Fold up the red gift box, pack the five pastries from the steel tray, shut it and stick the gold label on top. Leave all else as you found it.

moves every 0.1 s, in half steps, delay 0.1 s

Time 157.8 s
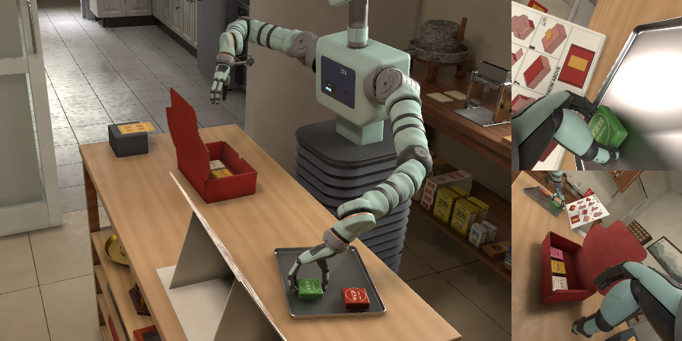C527 R479670708494598483469483407061t513503605i517576606m503577605e497635811 L541715521501597476600500504053t513494605i518429606m503429606e611663585

L501488502t500489500i500506500m500505500
L501452502
L499412504t500490499i500507499m500506499
L497396516500504500500
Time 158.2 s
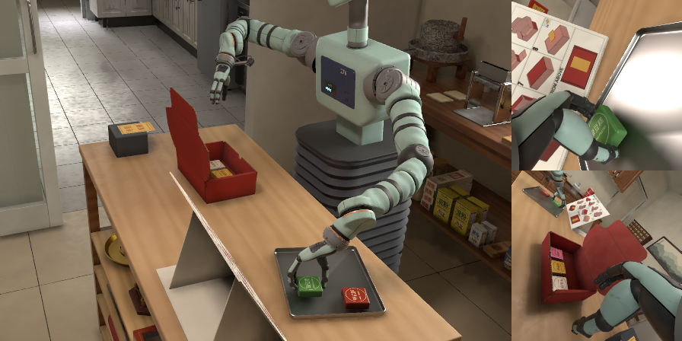C527 R479670708495598483469483407061t513503605i517576606m503577605e497635811 L541711521501597476600500504052t513493605i518428606m503428606e612661584

L488400529500506500500m500505499
L476418550500510500500
L465438568500516500500
L457462581501520502500
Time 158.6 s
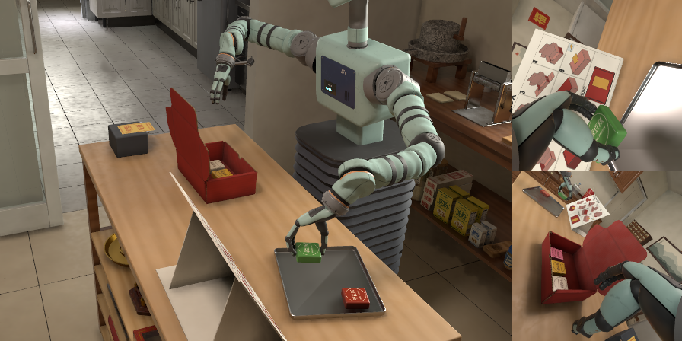C527 R479670708494598483469483407061t513503605i517576606m503577605e497635811 L538691527500597475600499499052t513493605i518429605m503429605e616651582

L453482589501522502500
L452492591502522499500
L453498593502522499500
L453500593503522501500
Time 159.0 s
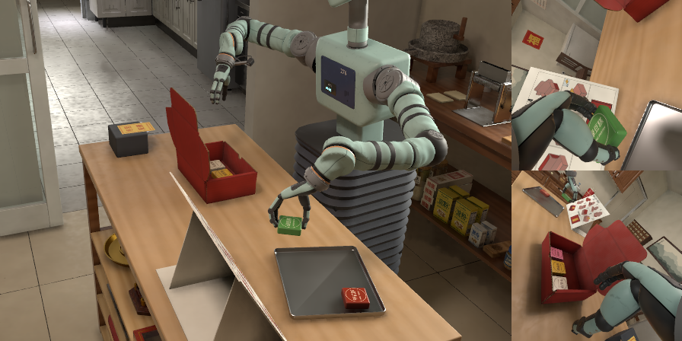C527 R479670708495598483469483407061t513503605i517576606m503577605e497635811 L528686546497597476599499484052t513493604i518429605m503429605e617650582

L453500593503522501500
L453498593500522500500
L452498591500524500500
L452498591501522502500
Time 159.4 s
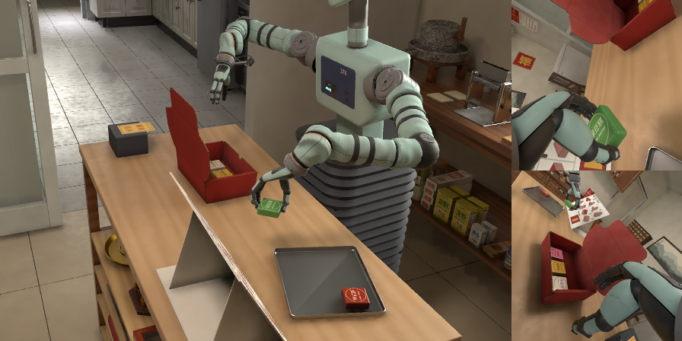C527 R479670708494598483469483407061t513503605i517576606m503577605e497635811 L517686566493597477595499468052t513493604i518429605m503429605e611653582

L454500591503522501500
L454500591502522499500
L452498591500522500500
L454498591501522502500
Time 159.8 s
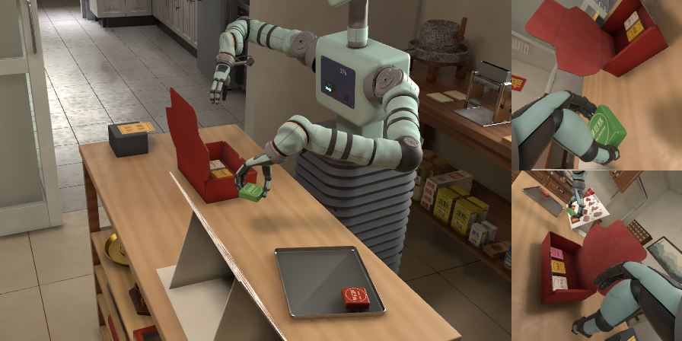C527 R479670709494598483469483407061t513503605i517576606m503577605e497635811 L505687586489597479588499452052t513493604i518429605m503429605e601656584

L454498591501522502500
L454498591501522502500
L453498589500522500500
L453498589502520499500
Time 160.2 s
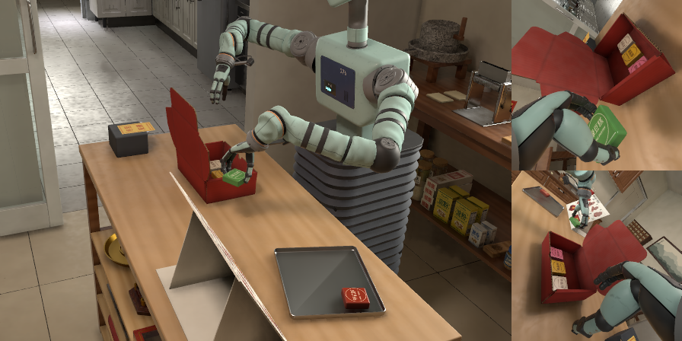C527 R479670709494598483469483407061t513503605i517576606m503577605e497635811 L494687607485597481578500438052t513493604i518429605m503429605e588659588

L456498590503520501500
L456498590501522502500
L455498588501522502500
L453498589501522502500
